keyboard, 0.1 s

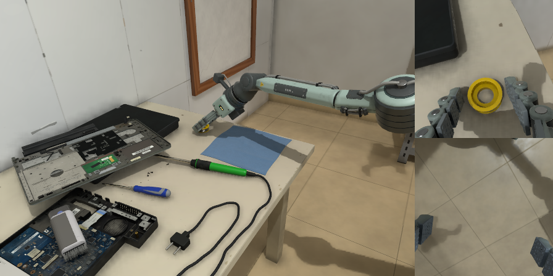R 687 277 830, 0 100 0, -99 0 -17, 116. L -33 440 846, -58 69 43, 60 0 80, 58. Camera 465, -3 50 86, 100 5 0

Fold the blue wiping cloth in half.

L> d3 r9 s2
